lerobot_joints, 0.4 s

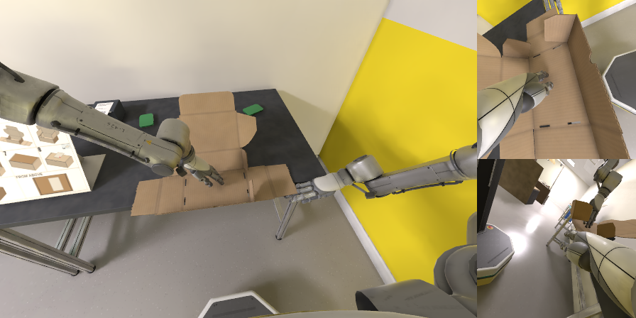R joints 58 75 -118 90 4 44 33, 458 -353 777, 0 26 -97, 0 97 26, 40, tips 30 104 101, 29 155 104, 5 166 110, -19 157 105. L joints 98 43 -117 121 73 -40 32, 513 88 893, -15 42 -89, -32 83 45, 40, tips 30 -105 101, 29 -155 104, 5 -165 110, -19 -156 106. Torso joints 754. Base. Camera 133 -14 1451, 66 -10 -75, -15 -99 0
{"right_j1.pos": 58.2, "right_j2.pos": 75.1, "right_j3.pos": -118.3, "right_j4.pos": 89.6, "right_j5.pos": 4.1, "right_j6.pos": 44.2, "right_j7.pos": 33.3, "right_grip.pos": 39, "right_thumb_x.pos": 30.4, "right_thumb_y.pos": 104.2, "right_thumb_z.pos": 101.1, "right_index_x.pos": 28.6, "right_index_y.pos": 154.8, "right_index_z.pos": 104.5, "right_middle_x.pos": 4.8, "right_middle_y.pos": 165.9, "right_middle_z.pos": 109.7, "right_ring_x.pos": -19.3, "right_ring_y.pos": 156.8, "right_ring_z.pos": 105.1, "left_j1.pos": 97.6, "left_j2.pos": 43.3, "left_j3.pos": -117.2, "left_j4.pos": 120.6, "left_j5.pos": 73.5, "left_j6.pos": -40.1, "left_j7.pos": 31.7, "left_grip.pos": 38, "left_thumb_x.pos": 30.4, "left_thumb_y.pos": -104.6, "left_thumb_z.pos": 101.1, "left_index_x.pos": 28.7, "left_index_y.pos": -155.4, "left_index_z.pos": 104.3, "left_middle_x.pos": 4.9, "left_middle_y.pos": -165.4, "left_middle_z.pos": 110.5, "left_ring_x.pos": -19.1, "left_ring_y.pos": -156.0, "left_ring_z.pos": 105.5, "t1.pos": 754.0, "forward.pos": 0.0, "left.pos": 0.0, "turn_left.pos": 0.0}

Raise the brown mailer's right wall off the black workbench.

{"right_j1.pos": 68.2, "right_j2.pos": 81.2, "right_j3.pos": -122.5, "right_j4.pos": 98.8, "right_j5.pos": -0.8, "right_j6.pos": 41.4, "right_j7.pos": 41.2, "right_grip.pos": 39, "right_thumb_x.pos": 30.1, "right_thumb_y.pos": 104.2, "right_thumb_z.pos": 101.1, "right_index_x.pos": 28.5, "right_index_y.pos": 154.9, "right_index_z.pos": 104.5, "right_middle_x.pos": 4.9, "right_middle_y.pos": 166.0, "right_middle_z.pos": 109.7, "right_ring_x.pos": -19.2, "right_ring_y.pos": 157.0, "right_ring_z.pos": 104.5, "left_j1.pos": 98.4, "left_j2.pos": 41.3, "left_j3.pos": -117.8, "left_j4.pos": 119.4, "left_j5.pos": 77.7, "left_j6.pos": -41.6, "left_j7.pos": 29.3, "left_grip.pos": 24, "left_thumb_x.pos": 30.2, "left_thumb_y.pos": -104.3, "left_thumb_z.pos": 101.2, "left_index_x.pos": 28.6, "left_index_y.pos": -155.6, "left_index_z.pos": 104.1, "left_middle_x.pos": 9.3, "left_middle_y.pos": -154.9, "left_middle_z.pos": 120.9, "left_ring_x.pos": -19.4, "left_ring_y.pos": -155.2, "left_ring_z.pos": 106.1, "t1.pos": 751.5, "forward.pos": 0.0, "left.pos": -0.1, "turn_left.pos": 0.0}
